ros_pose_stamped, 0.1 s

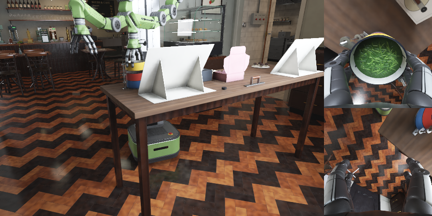R 409 -535 1052, 0 0 -100, 67 74 0, 126, tips 18 -74 147, 18 74 147, -18 74 147, -18 -74 147. L 467 -242 970, 0 0 -100, 74 -68 0, 111, tips 19 64 147, 18 -63 147, -18 -63 147, -18 64 147. Base. Camera 1781 -541 1160, -88 32 -34, 34 94 -2
right_pose: {position: {x: 0.4088, y: -0.5352, z: 1.0523}, orientation: {x: 0.362, y: 0.932, z: 0.000, w: 0.002}}
right_gripper: {position: 0.1261}
right_thumb: {thumb_x: 0.0184, thumb_y: -0.0738, thumb_z: 0.1467}
right_index: {index_x: 0.0184, index_y: 0.0737, index_z: 0.1467}
right_middle: {middle_x: -0.0184, middle_y: 0.0737, middle_z: 0.1467}
right_ring: {ring_x: -0.0184, ring_y: -0.0737, ring_z: 0.1467}
left_pose: {position: {x: 0.4669, y: -0.2418, z: 0.9701}, orientation: {x: -0.916, y: -0.402, z: 0.000, w: 0.001}}
left_gripper: {position: 0.1108}
left_thumb: {thumb_x: 0.0189, thumb_y: 0.0641, thumb_z: 0.1474}
left_index: {index_x: 0.0184, index_y: -0.0627, index_z: 0.1472}
left_middle: {middle_x: -0.0184, middle_y: -0.0629, middle_z: 0.1470}
left_ring: {ring_x: -0.0184, ring_y: 0.0643, ring_z: 0.1474}
base: {forward: 0.0000, left: 0.0000, turn_left: 0.000}

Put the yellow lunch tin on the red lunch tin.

right_pose: {position: {x: 0.4087, y: -0.5353, z: 1.0523}, orientation: {x: 0.362, y: 0.932, z: 0.000, w: 0.002}}
right_index: {index_x: 0.0184, index_y: 0.0736, index_z: 0.1467}
right_middle: {middle_x: -0.0184, middle_y: 0.0736, middle_z: 0.1467}
right_ring: {ring_x: -0.0184, ring_y: -0.0736, ring_z: 0.1467}
left_pose: {position: {x: 0.4668, y: -0.2423, z: 0.9519}, orientation: {x: -0.914, y: -0.406, z: -0.001, w: 0.001}}
left_gripper: {position: 0.0961}
left_thumb: {thumb_x: 0.0169, thumb_y: 0.0401, thumb_z: 0.1494}
left_index: {index_x: 0.0214, index_y: -0.0227, index_z: 0.1472}
left_middle: {middle_x: -0.0154, middle_y: -0.0229, middle_z: 0.1470}
left_ring: {ring_x: -0.0154, ring_y: 0.0292, ring_z: 0.1494}
base: {forward: 0.0000, left: 0.0001, turn_left: 0.000}
